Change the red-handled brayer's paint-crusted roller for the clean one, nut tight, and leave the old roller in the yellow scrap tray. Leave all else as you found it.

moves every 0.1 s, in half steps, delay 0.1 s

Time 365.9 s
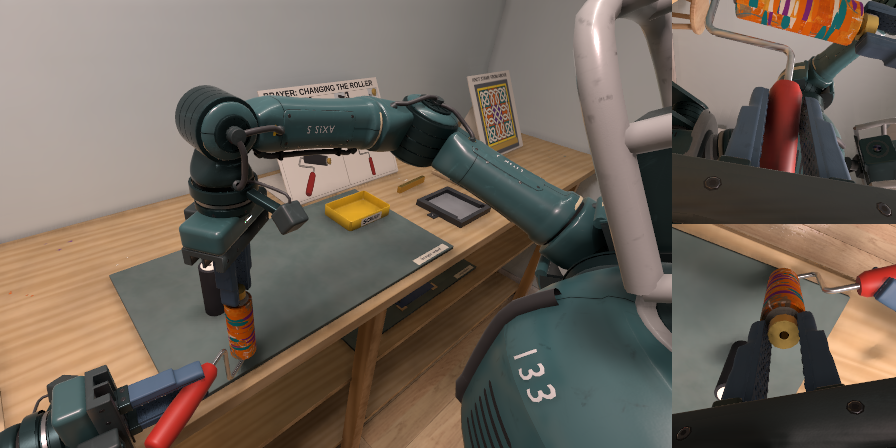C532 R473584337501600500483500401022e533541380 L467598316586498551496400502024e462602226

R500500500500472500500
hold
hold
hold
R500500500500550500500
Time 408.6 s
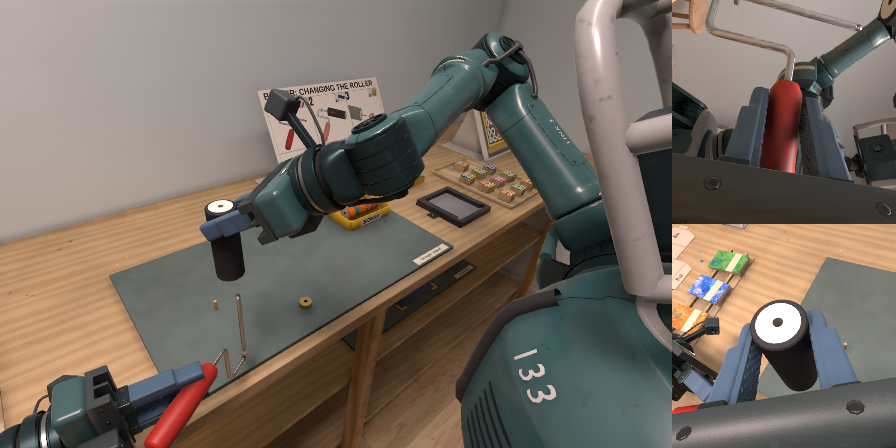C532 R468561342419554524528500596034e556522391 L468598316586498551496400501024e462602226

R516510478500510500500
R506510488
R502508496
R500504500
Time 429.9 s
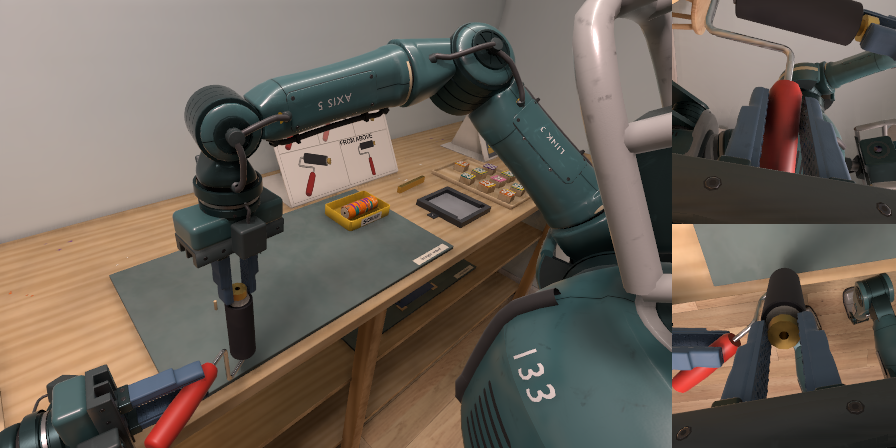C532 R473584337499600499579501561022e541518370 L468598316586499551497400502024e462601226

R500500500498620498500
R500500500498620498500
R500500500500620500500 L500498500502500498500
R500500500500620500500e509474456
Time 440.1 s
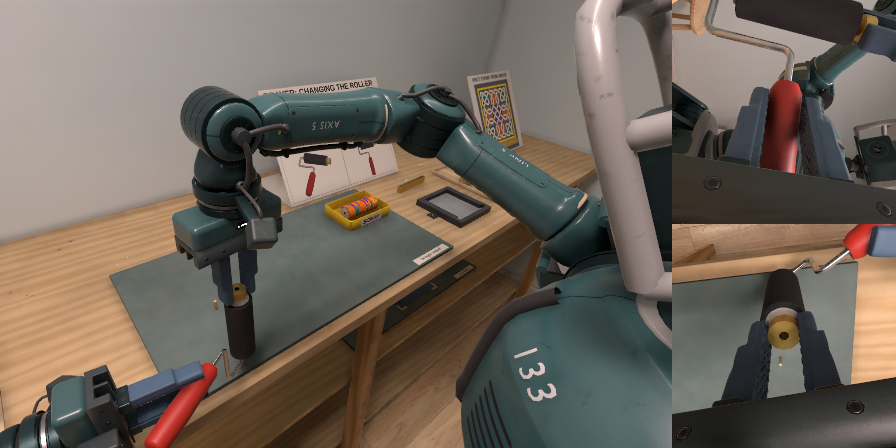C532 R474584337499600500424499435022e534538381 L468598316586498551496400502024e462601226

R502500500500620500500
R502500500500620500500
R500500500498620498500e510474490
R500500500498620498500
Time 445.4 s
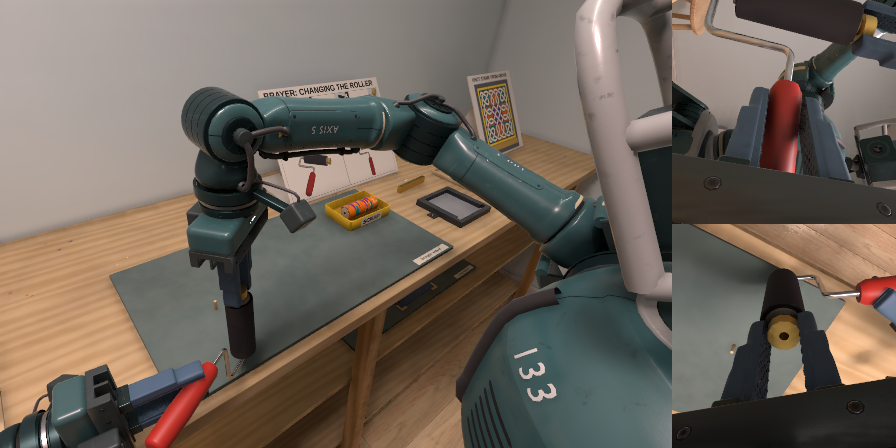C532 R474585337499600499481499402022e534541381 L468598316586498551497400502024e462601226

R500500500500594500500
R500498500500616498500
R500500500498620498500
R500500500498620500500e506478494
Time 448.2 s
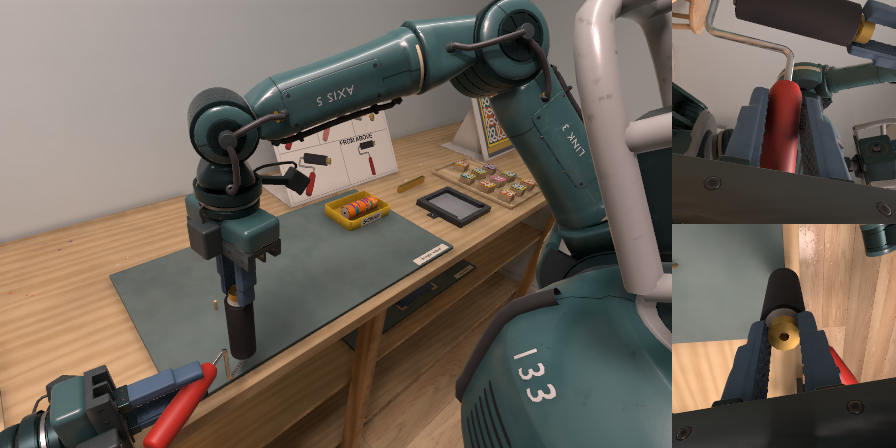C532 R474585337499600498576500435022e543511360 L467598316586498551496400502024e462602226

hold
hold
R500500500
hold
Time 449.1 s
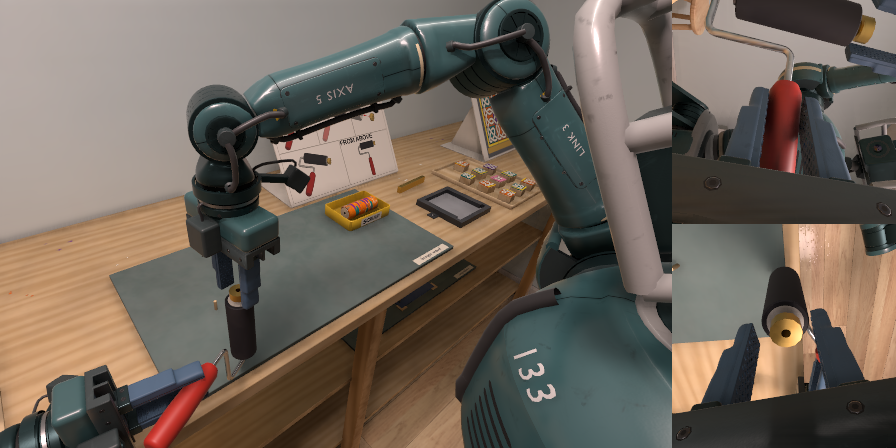C532 R473583337499600498575500434040e544511360 L468598316586498551497400502024e462602226

R502462500
R502466500
R500476500
R500488500
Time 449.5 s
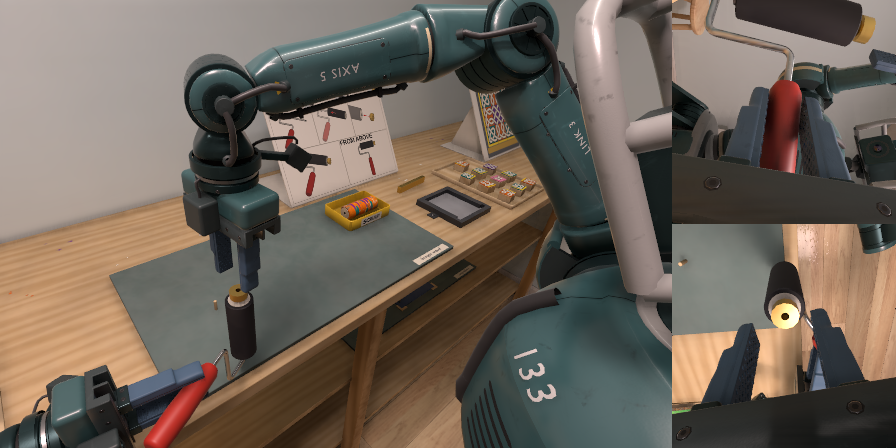C532 R474577337499600498575500434040e545509359 L468598316586498551497400502024e462602226

hold
hold
hold
R510496510500498500500
R524490522500496500500 L502498502
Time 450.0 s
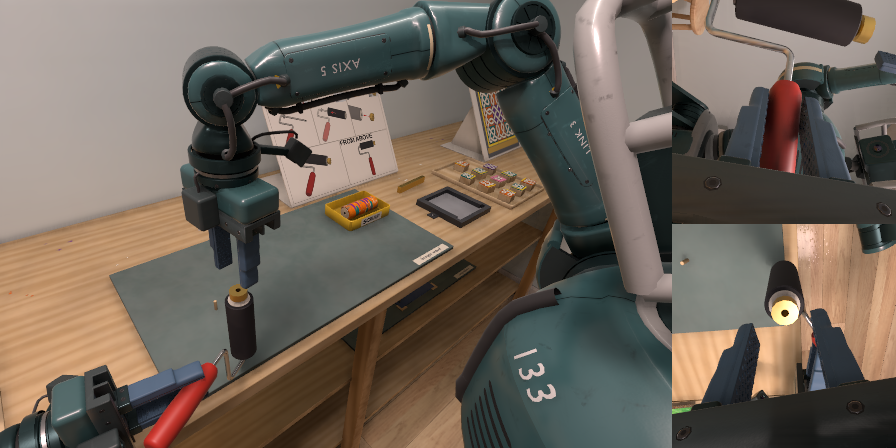C532 R474576337499600498575500434040e545509359 L468598316586498551497400502024e462602226

R547482541500492502500e549474531 L504496510500498504500
R565480557500488500500e569470545 L508494522500494510500e502504504
R585486574500486500500 L517488540498486520500e502506506
R596494584500484500500e592492586 L523482558497480526500e496494506
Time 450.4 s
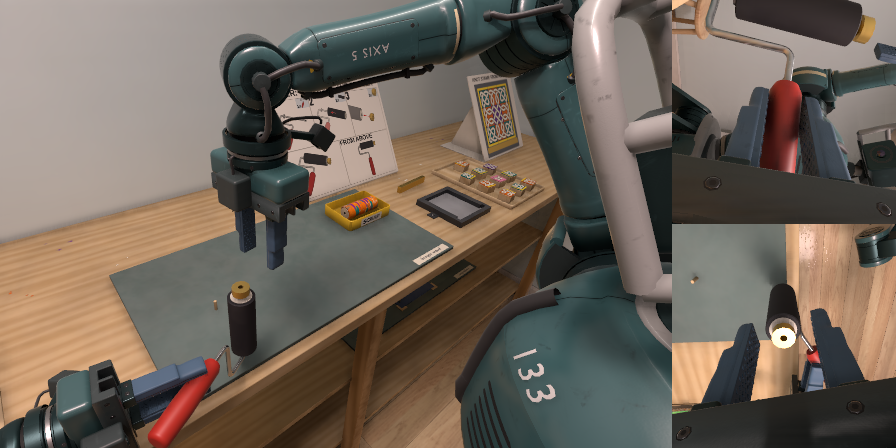C532 R482573344498600498579500438040e554505365 L468597318585501552500400502024e462602226

R604500588500482498500e598512600 L527480571495476534500
R604504588502480498500e600534604 L530482579493476540500
R606504588502480498500e602552604 L530484581493474542500
R606504590502482498500e606568600 L530488583493474542500
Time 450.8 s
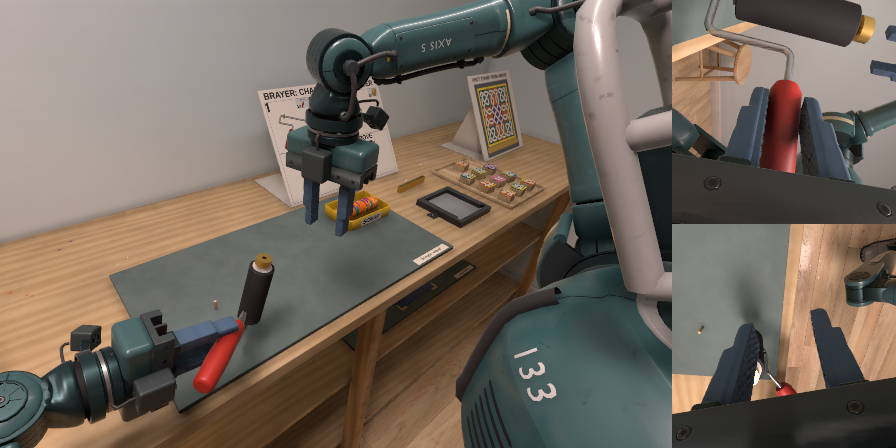C532 R503572362498600498586500449040e575506385 L474594332573523564523403509024e460598229

R606506592502482498500e610572580 L530494583493476544500
R606508590500482498500e609582566 L530498581491478544500
R608506588500482498500e609586550 L528500581489478544500
R608506590502482498500 L528502583487480544500
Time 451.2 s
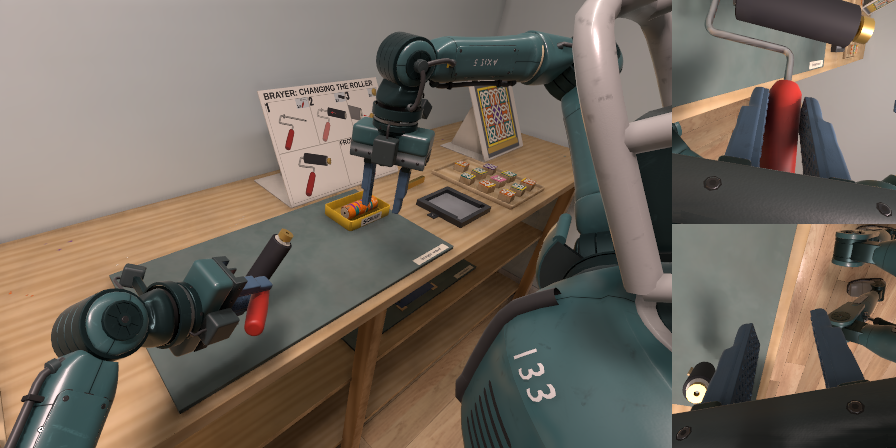C532 R525574381499600498592501461040e598521403 L480593350549548573550416522024e455589238

R606506592502482498500 L530508583487480544500
R602506590502482498500 L528510585487480544500
R594506584502484498500 L528514585485482546500
R581504572502486498500 L528514585483482546500
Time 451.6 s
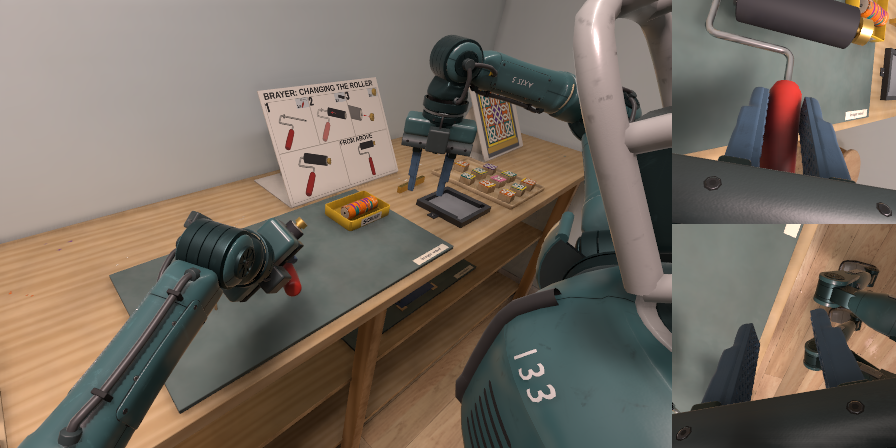C532 R547575400498600499596501474040e620541408 L486595367520567572569439538024e453577259

R559502553502490498500 L528514583481482544500
R539502535500494498500 L530514583481482544500
R520500518 L525518576481482540500
L521524566481484538500
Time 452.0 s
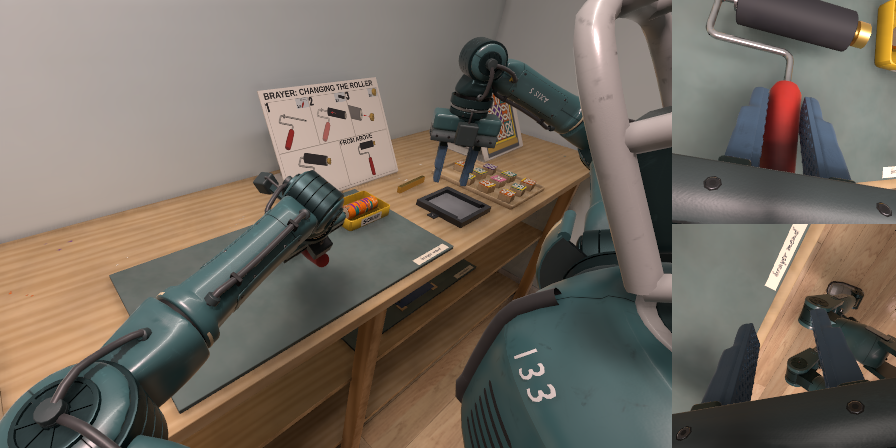C532 R560576411499600499598501482040e629553408 L492598385488578562578469554024e463566286

R500498500502500498500 L513534548483488532500
L507544530488490524500
L500550514492494516500
L498552504496496508500
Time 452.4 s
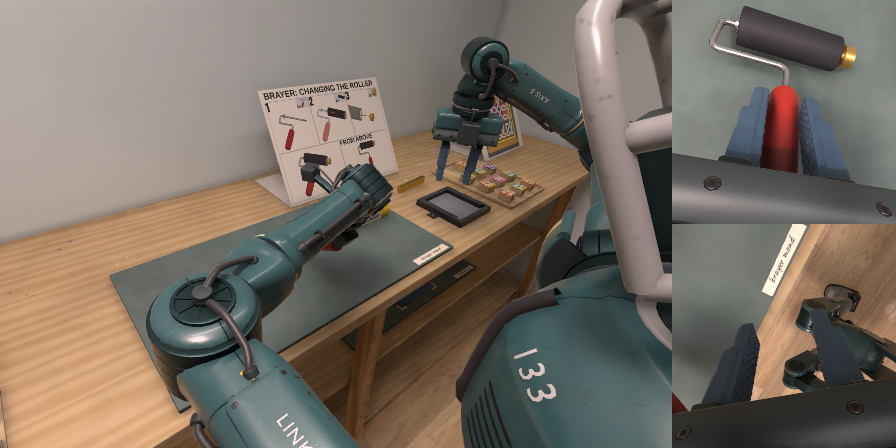C532 R561576412500600499598500482040e629553408 L496605396465579550577494563024e477563304

L498550500496498504500e508518508
L496542500e506510506
L498534498
L498530496
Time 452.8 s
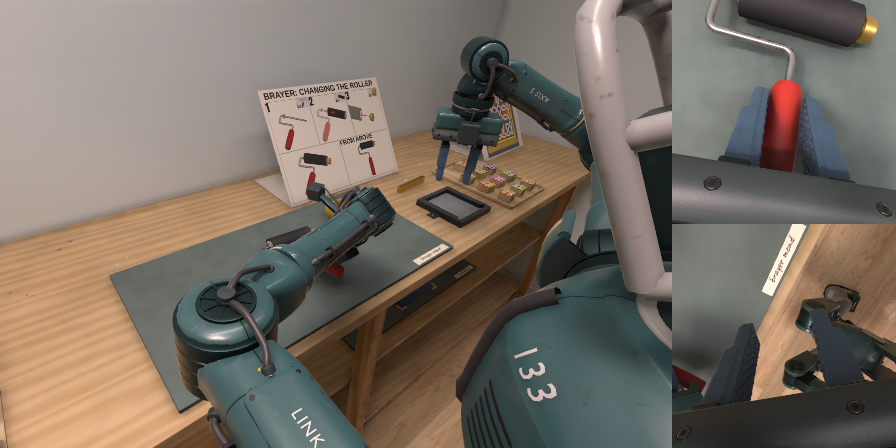C532 R561576412500600499598500482040e629553408 L496615397461578548576498564024e479566305

L498520498
L498514500498500500536
hold
hold
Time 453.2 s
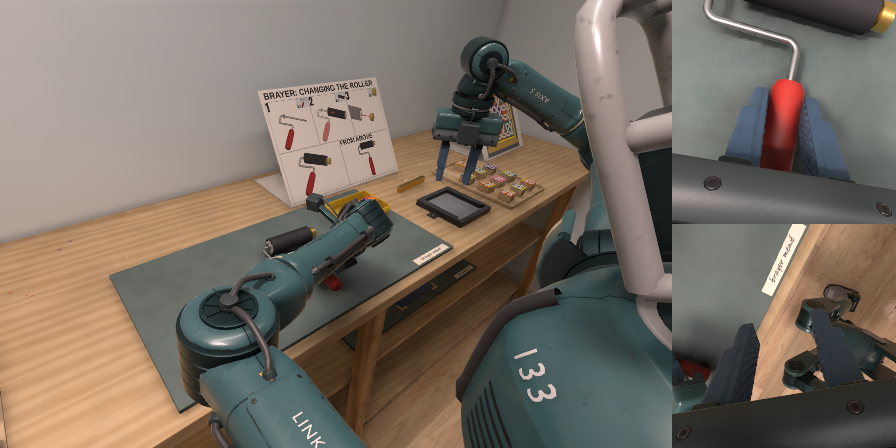C532 R561576412500600499598500482040e629553408 L495619396461579548576499565026e480569305

hold
hold
hold
hold
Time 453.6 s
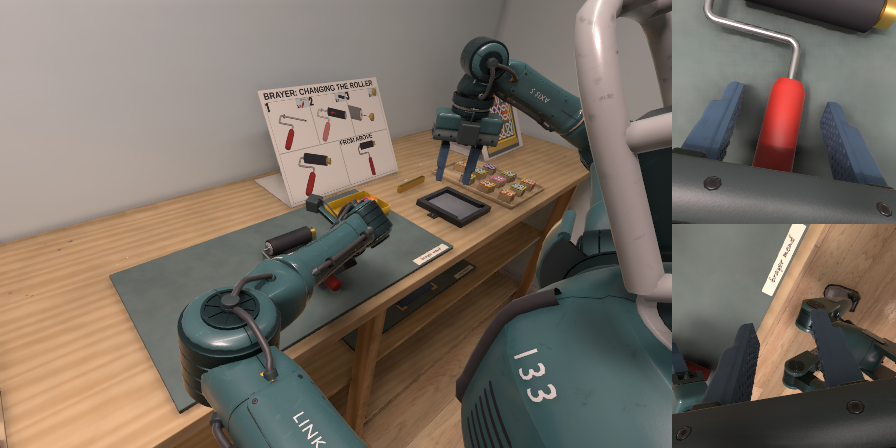C532 R561576412500600499598500482040e629553408 L495620396461579547576499565060e480569306

hold
L504494496
L508486492
L512470484
L518456478
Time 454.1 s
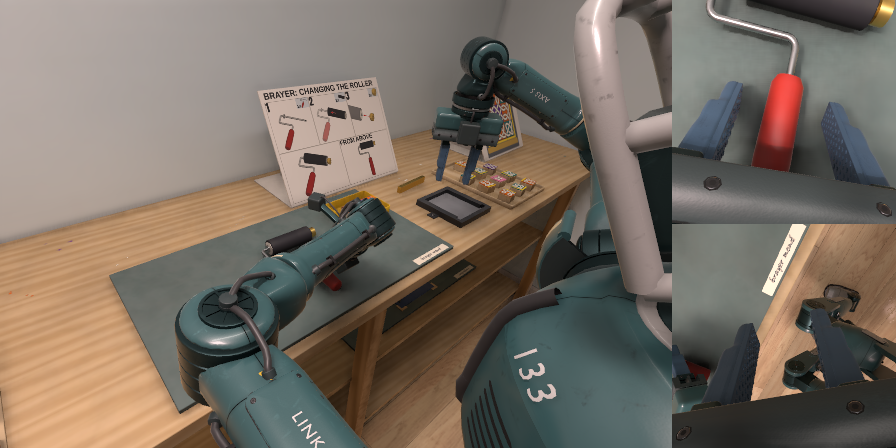C532 R561576412500600499598500482040e629553408 L496618395461579547576499565060e479568305

L523438472
L525428470
L525426472e496454492
L522432476
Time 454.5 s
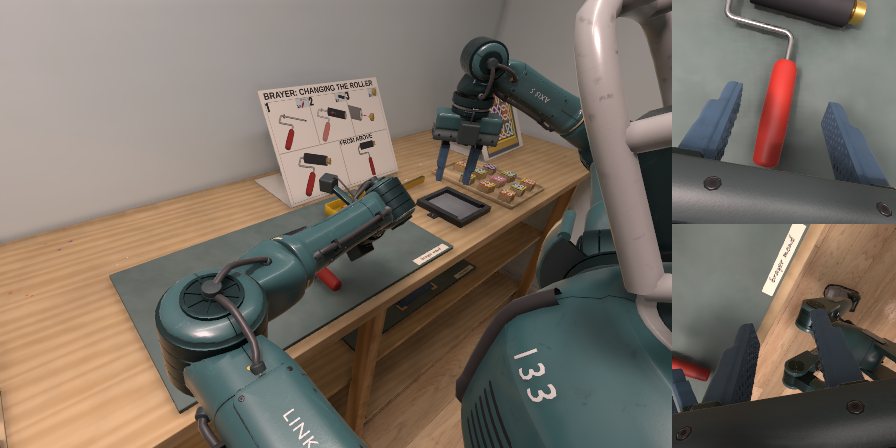C532 R561576412500600499598500482040e629553408 L502602388461579547576499565060e477560303

L516448484
L508466490
L504484496
L502496498
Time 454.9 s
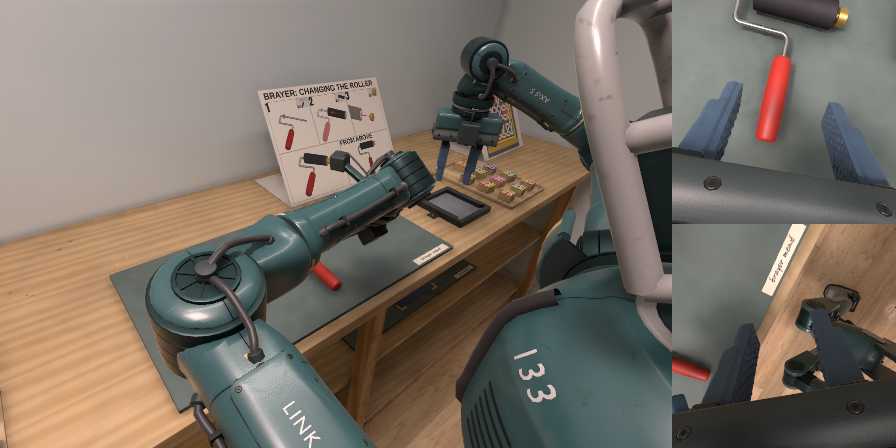C532 R561576412500600499598500482040e629553408 L504594386461579547576499565060e478555303

hold
hold
hold
hold
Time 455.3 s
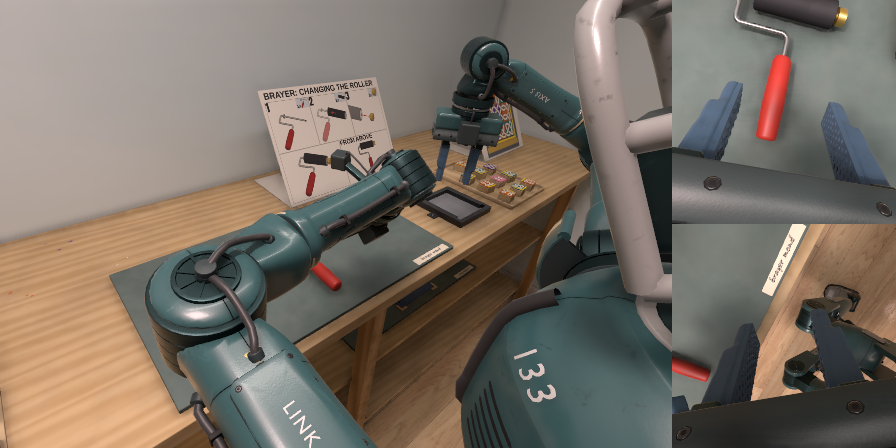C532 R561576412500600499598500482040e629553408 L505594386461579547576499565060e478555303

hold
hold
hold
hold
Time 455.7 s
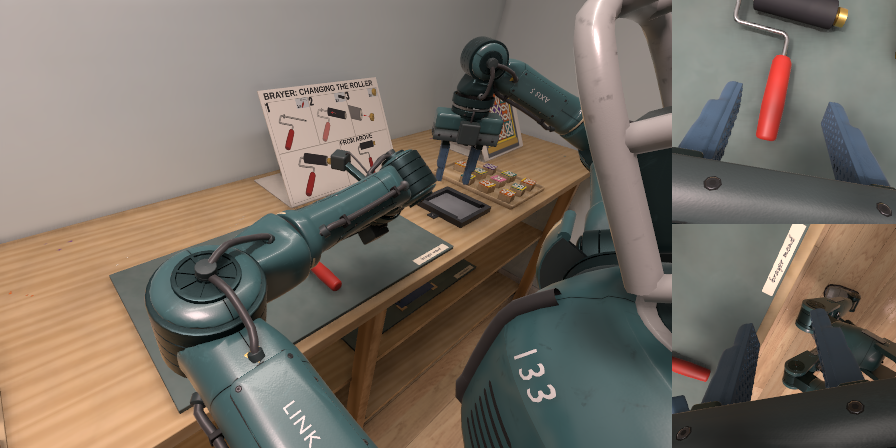C532 R561576412500600499598500482040e629553408 L505594386461579547576499565060e478555303

done
